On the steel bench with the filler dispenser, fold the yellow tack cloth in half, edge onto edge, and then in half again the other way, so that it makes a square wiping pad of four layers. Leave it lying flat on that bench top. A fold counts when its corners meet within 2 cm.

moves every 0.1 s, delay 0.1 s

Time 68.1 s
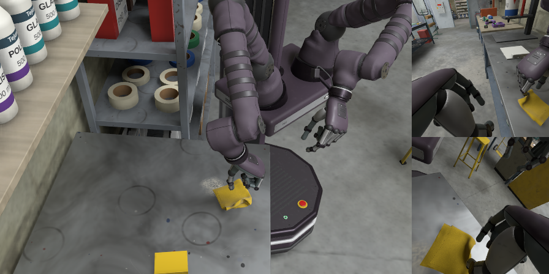C545 R524747445482598495596519522019t515517640i515567641m507535579r491532570l478532563e513640515 L572724466450587494488500599017t515482639i515434641m507465580r491468570l478468563e658657561

hold
R500498502
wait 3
R499486504500500497500t500495500i500506500
R498472507501500494500t500487500i500513500
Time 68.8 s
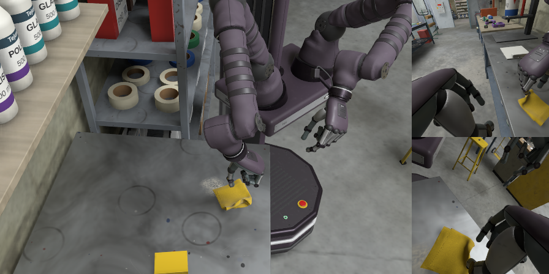C545 R524745445483598496596517522019t515517640i515567641m507535579r491532570l478532563e513639516 L572724466450587494488500599017t515482639i515434641m507465580r491468570l478468563e658657560

R496457510502500491500
R496449512503500489500
R496448511503500489500
R496454510502500490500
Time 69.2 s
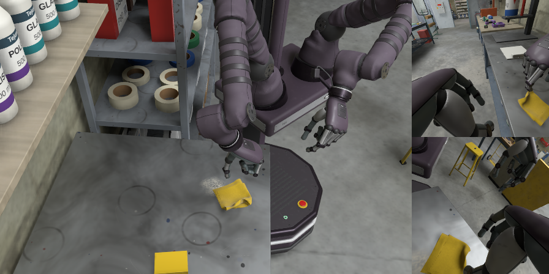C545 R523734448491600497597509522037t515505640i515579641m507535579r491532570l478532563e516637520 L572724466450587494488500599017t515482639i515434641m507465580r491468570l478468563e658657561

R497469508502500493500
R499483505
hold
hold
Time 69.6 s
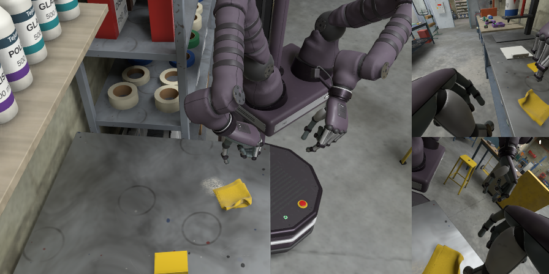C545 R523723450500600499597500522038t515504640i515580641m507535579r491532570l478532563e518635523 L572724466450587494488500599017t515482639i515434641m507465580r491468570l478468563e658657560

hold
hold
hold
hold
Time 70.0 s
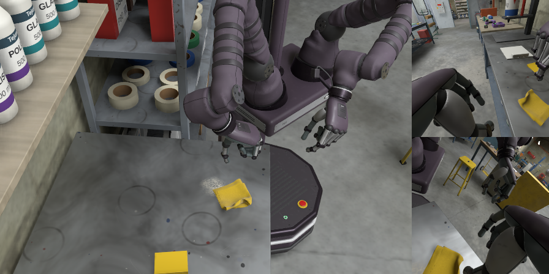C545 R523722450500600500597500522038t515504640i515580641m507535579r491532570l478532563e518635523 L572724466450587494488500599017t515482639i515434641m507465580r491468570l478468563e658657560

hold
hold
hold
hold
